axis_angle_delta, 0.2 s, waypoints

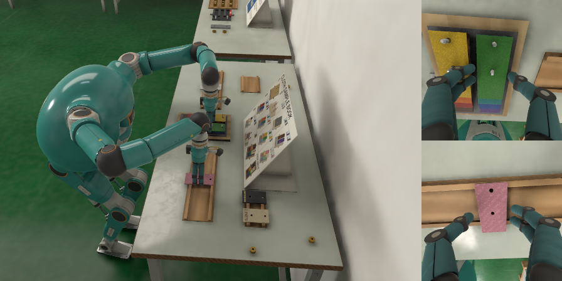R 527 -249 889, -1 0 -100, 12 -99 0, 65, tips 0 -41 145, 12 41 146, -12 40 146. L 509 47 898, 1 0 -100, 14 -99 0, 57, tips 0 37 146, 12 -37 147, -12 -37 147. Base. Camera 733 -1143 1813, -14 76 -64, 98 19 1

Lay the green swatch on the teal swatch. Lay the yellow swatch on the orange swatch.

right gripper: 6.5; thumb: 0.0 0.0 0.0; index: 0.0 0.0 0.0; middle: 0.0 0.0 0.0
left gripper: 6.1; thumb: 0.0 0.1 0.0; index: 0.0 -0.2 0.0; middle: 0.0 -0.2 0.0
